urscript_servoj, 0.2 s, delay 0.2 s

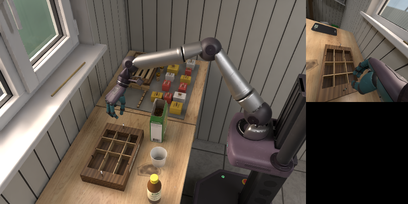R joints 20 50 38 63 10 56 -55, 671 119 173, -12 14 -98, 57 82 4, 16, tips 15 31 124, 23 62 126, 6 62 125, -10 40 66, -21 39 60. Torso joints 681. Base. Camera 284 886 1052, 20 -70 -69, -96 -27 -1
servoj([0.3554, 0.8683, 0.6670, 1.0929, 0.1749, 0.9823, -0.9546])
rq_move(214)
set_thumb([0.015, 0.031, 0.124])
set_index([0.023, 0.062, 0.126])
set_middle([0.006, 0.062, 0.125])
set_ring([-0.010, 0.040, 0.066])
set_little([-0.021, 0.039, 0.060])
set_torso([0.681])
set_base([0.000, 0.000, 0.0000])

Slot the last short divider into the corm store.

servoj([0.4309, 0.7094, 0.5223, 1.3089, 0.2392, 0.6849, -0.6329])
set_index([0.023, 0.063, 0.126])
set_ring([-0.010, 0.040, 0.065])
set_little([-0.021, 0.039, 0.059])
set_base([0.000, 0.000, -0.0001])
